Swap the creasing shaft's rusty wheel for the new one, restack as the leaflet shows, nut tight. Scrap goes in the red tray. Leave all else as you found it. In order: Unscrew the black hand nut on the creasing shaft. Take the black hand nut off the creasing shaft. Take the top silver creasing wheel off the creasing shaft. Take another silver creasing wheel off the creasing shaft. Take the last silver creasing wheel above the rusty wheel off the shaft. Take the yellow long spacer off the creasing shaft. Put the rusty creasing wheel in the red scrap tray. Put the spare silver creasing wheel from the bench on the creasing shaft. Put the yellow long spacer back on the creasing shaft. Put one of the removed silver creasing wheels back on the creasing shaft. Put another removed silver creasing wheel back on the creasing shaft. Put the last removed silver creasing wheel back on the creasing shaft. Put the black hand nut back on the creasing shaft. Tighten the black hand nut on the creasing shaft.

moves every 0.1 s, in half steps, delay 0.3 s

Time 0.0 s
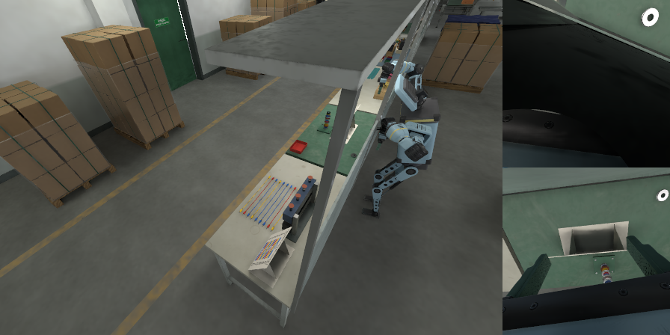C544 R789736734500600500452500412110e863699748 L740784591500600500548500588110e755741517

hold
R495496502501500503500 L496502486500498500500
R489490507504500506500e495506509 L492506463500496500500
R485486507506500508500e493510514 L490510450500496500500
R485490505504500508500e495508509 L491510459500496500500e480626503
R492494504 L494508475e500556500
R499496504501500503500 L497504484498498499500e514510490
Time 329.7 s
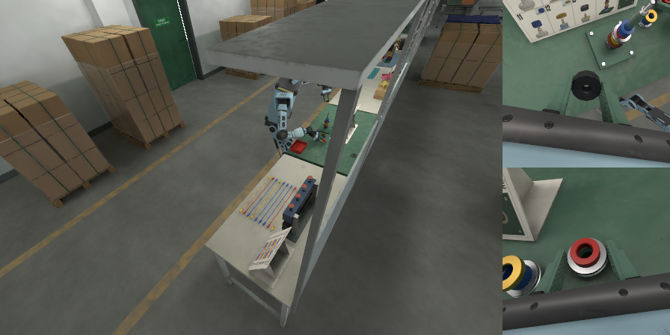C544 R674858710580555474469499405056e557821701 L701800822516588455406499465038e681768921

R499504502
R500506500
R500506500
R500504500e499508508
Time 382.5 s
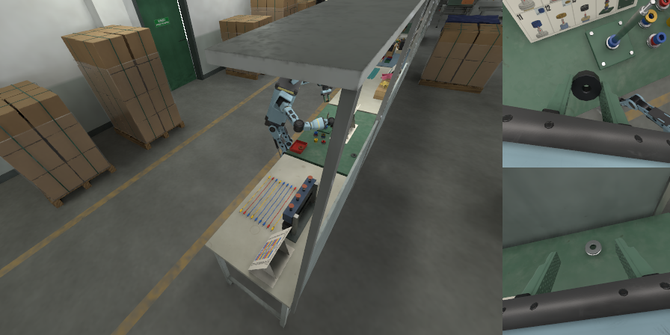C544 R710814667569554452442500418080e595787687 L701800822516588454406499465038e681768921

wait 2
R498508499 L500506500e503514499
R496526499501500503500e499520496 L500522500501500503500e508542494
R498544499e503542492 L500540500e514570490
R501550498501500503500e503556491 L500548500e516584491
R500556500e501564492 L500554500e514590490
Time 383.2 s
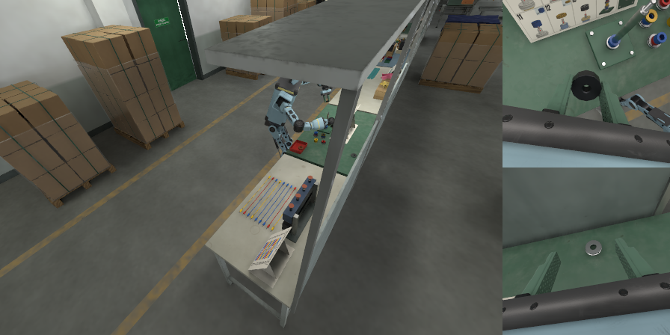C544 R710817667568555452442500418080e595789686 L701802822516588455406499465038e682771921

R500548500e500558494 L500548500e512582491
R499540497e500552494 L498542499e512570491
R501534498e500548494 L498536499e512562491
R500532500e500546494 L500534500e512558491
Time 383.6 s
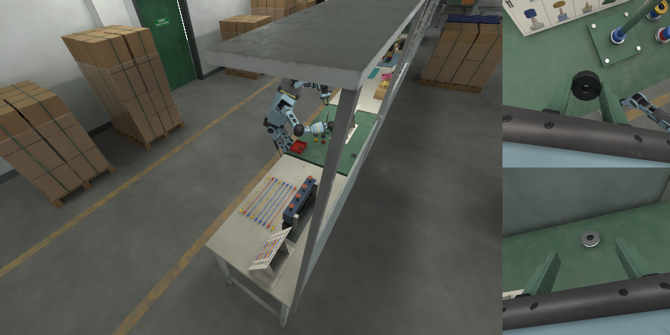C544 R710829667568556452442500418080e596802685 L701814822515588455406498465038e685790919

R501534503499500497500e500548494 L500536500e509558493
R500538500e499550496 L500538500e507562492
R501534498e501546496 L500536500e507560492
R501532498e501544496 L501534498e506558489
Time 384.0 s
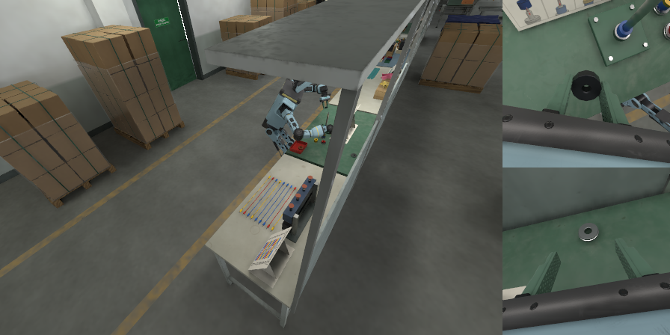C544 R710837667568556452442500418080e596812683 L701822822515588455406499465038e687803918

R500526500e501542496 L500528500499500497500e506554489
R500514500499500497500e501532496 L500516500e506544489
R500500500e501514498 Le505524491
L500498500
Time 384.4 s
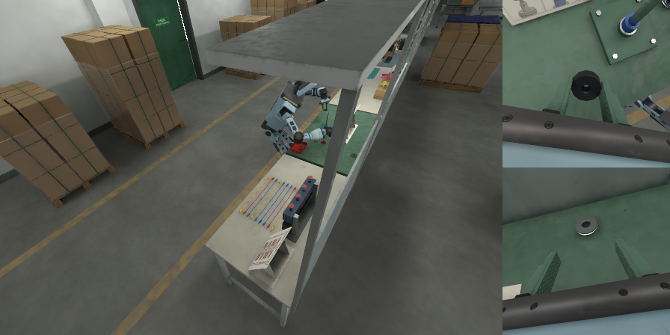C544 R710843667568555452442500418080e596820683 L701829822516588455406499465038e688813916

hold
hold
hold
R505504498 L500500500
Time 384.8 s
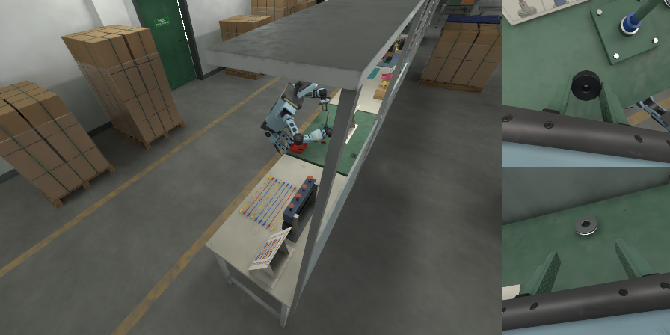C544 R710843667569554451442500418080e596824682 L701830822516587454406500465038e689819914

R508504494501498503500
R514506490
R521508484500500500503
R529514478
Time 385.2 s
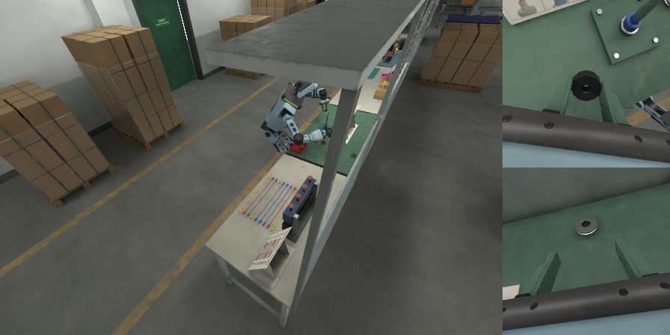C544 R711844666569555452443500418080e597824683 L701830822516588455406499465038e689819914

R534518476500500500494
R540524472
R543528468
R543532468
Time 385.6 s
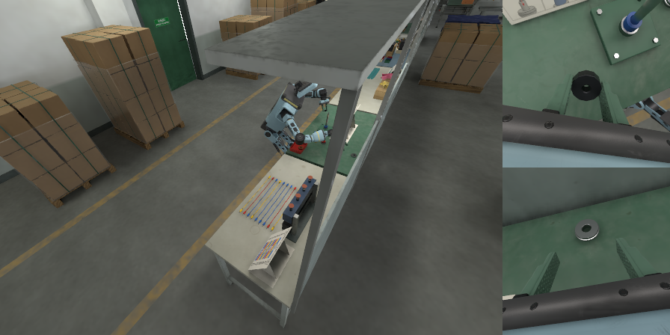C544 R717847662569555452443500418077e602825685 L701830822516588455406499465038e689819914

R541532468
R538532471
R534528476500500500503
R528522480
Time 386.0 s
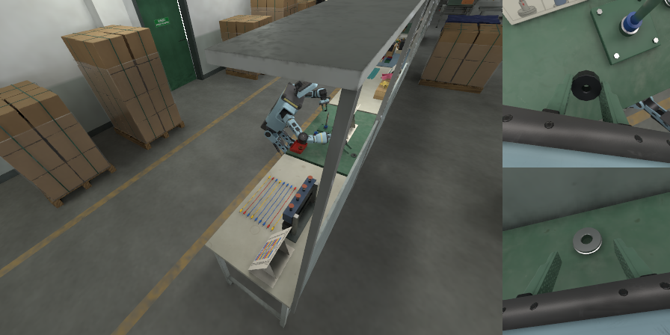C544 R726853655568555452443500418077e612826689 L701830822516588455406499465038e689819914

R521518484500500500497
R515512488
R511508493
R505506498
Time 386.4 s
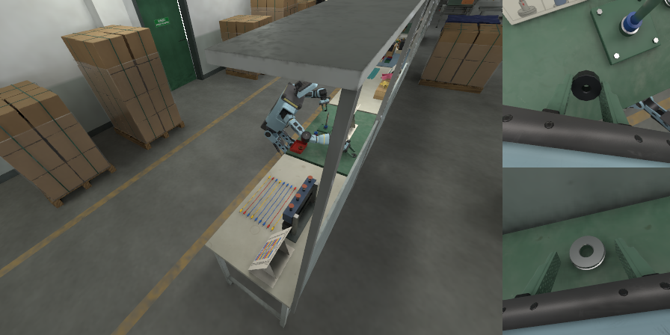C544 R732858651568555453443500418080e619826694 L701830822516588455406499465038e689819914

hold
R500500500
hold
hold
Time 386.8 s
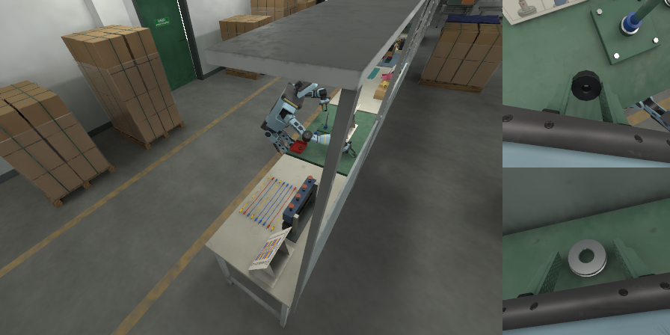C544 R734859650568555453443500418075e621826695 L701830822516588454406499465038e689819914

R501502498500500500497
R503504499
R503506499500500500497
R503506499
R503506499
hold
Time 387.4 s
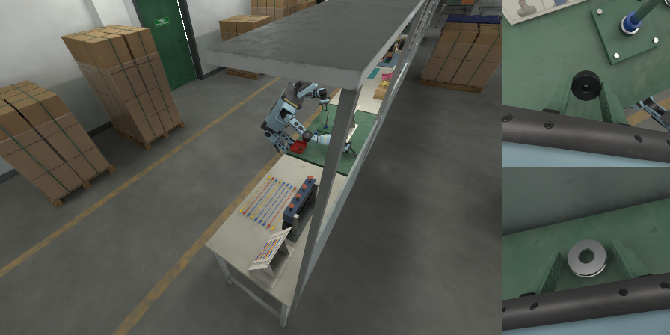C544 R734860650568555453443500418069e622826695 L701830822516588455406499465038e689819914

hold
hold
R500500500500500500460
R500500500500500500460
R500500500500500500460
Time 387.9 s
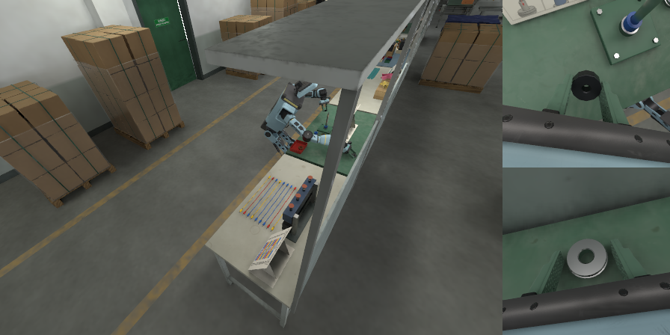C544 R734861649568555453443500418069e622826696 L701830822516588454406499465038e689819914

R500500500500500500490
R500500500500500500490
R500500500500500500490
hold
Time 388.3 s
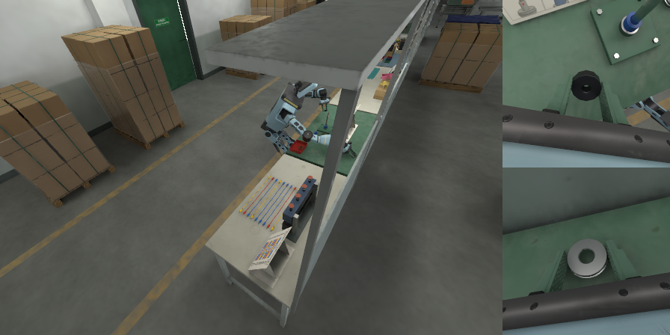C544 R734861649568555452443500418056e622826696 L701830822516588454406499465038e689819914

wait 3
R499494502
R497490501
R497480501
R497474503
R494464504
R487458508
R478452514
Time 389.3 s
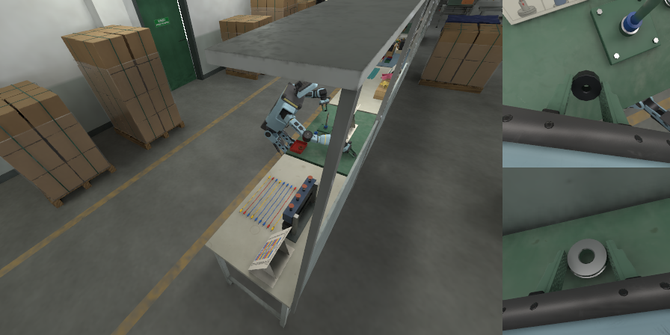C544 R734858650568555453443500418056e621825695 L701830822516588455406499465038e689819914

R471452517
R464450523
R460452528
R460460530
